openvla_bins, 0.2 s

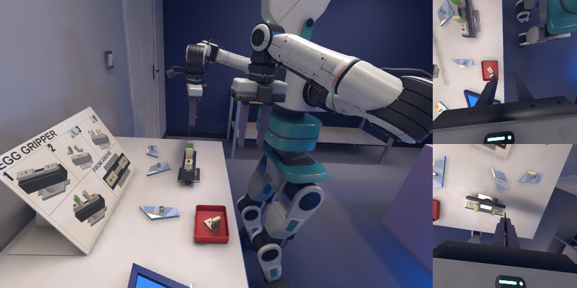R -99 -91 857, -12 80 58, -16 -59 79, 4. L 95 -8 592, -8 90 43, 98 -1 20, 44. Base. Camera 517, 8 -90 -43

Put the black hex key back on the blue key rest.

128 119 124 146 62 102 0 128 128 128 128 128 128 88 128 128 128
